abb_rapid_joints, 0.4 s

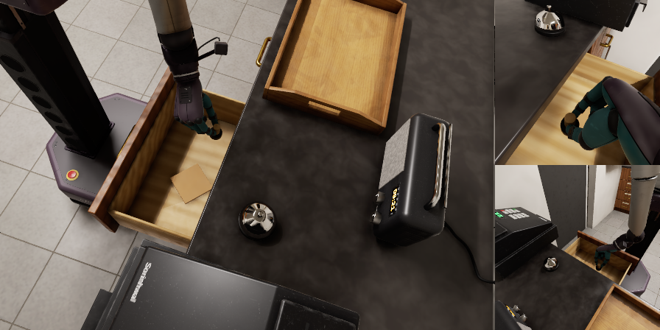R joints 14 67 12 116 47 -54 33, 496 -109 861, 46 6 -88, 13 -99 0, 6, tips 15 30 124, 16 56 125, 7 45 63, -10 42 56, -22 41 51. Torso joints 830. Camera 644 -520 1604, -4 42 -91, 95 31 10
MoveAbsJ [14.1,67.1,11.9,115.5,47.0,-54.2,33.3], vmax, fine, tool0;
g_MoveTo 5.9;
Set_thumb [14.8,29.9,124.1];
Set_index [16.0,56.4,125.4];
Set_middle [6.7,45.2,63.1];
Set_ring [-9.9,41.9,56.1];
Set_little [-21.6,41.0,50.9];
Set_torso [829.8];

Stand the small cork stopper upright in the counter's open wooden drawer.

MoveAbsJ [11.9,86.7,11.6,99.3,49.3,-57.5,36.1], vmax, fine, tool0;
g_MoveTo 0.0;
Set_thumb [16.0,43.6,120.1];
Set_index [17.9,43.7,120.5];
Set_middle [6.7,45.1,62.9];
Set_ring [-10.4,41.4,56.7];
Set_little [-20.8,40.2,51.6];
